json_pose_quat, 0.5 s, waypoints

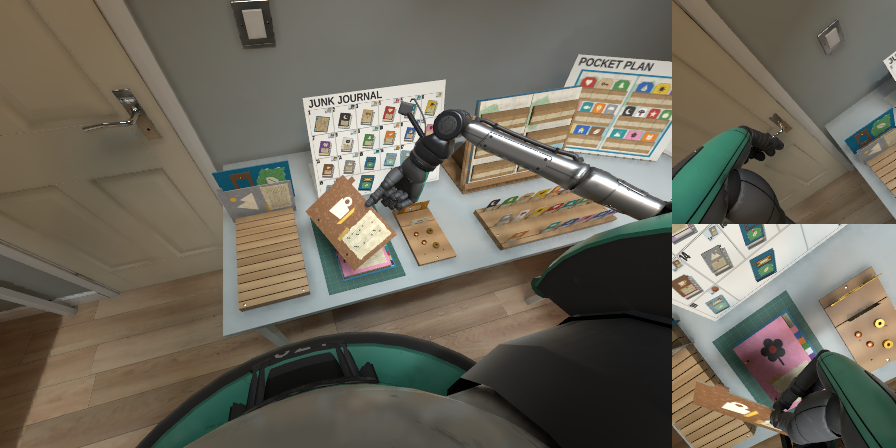R 402 -186 144, -22 86 -46, 24 -41 -88, 0, tips 15 38 125, 17 50 125, 7 45 63, -10 43 56, -22 41 51. L 407 274 507, 0 0 -100, -100 0 0, 96, tips 15 12 123, 21 -106 124, 4 -106 125, -13 -107 122, -28 -104 102. Base. Head -14 54. Camera 83 -18 577, 54 -14 -83, -25 -97 1
{"right": {"position": [0.402, -0.186, 0.144], "rotation": [0.519, -0.839, -0.160, 0.029], "gripper": 0.000, "thumb": [0.015, 0.038, 0.125], "index": [0.017, 0.050, 0.125], "middle": [0.007, 0.045, 0.063], "ring": [-0.010, 0.043, 0.056], "little": [-0.022, 0.041, 0.051]}, "left": {"position": [0.407, 0.274, 0.507], "rotation": [0.000, 0.707, -0.707, -0.001], "gripper": 0.096, "thumb": [0.015, 0.012, 0.123], "index": [0.021, -0.106, 0.124], "middle": [0.004, -0.106, 0.125], "ring": [-0.013, -0.107, 0.122], "little": [-0.028, -0.104, 0.102]}, "base": [0.000, 0.000, 0.000], "head": [-0.249, 0.947]}

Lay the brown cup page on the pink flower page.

{"right": {"position": [0.400, -0.215, 0.082], "rotation": [0.598, -0.801, -0.019, 0.037], "thumb": [0.017, 0.050, 0.121], "index": [0.018, 0.044, 0.122], "ring": [-0.011, 0.043, 0.056], "little": [-0.021, 0.040, 0.052]}, "left": {"position": [0.406, 0.274, 0.507]}}
